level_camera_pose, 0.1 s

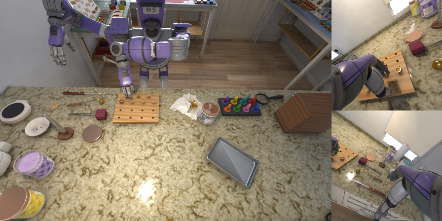R -491 487 680, 0 100 0, -7 0 -100, 96, tips 15 -12 123, 21 106 124, 4 106 125, -13 107 122. L -195 629 569, 0 100 1, -31 0 95, 39, tips 15 -20 124, 24 -74 125, 6 -74 125, -10 -40 66. Base. Camera 694, 3 82 58, 100 -4 0
R377622420500600500493500400096t500500500i500500500m500500500r500500500 L451657392500600501469500595039t500500500i500500500m500500500r500500500 B500500500

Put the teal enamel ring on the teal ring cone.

L451658392500600500469500595039r500500499
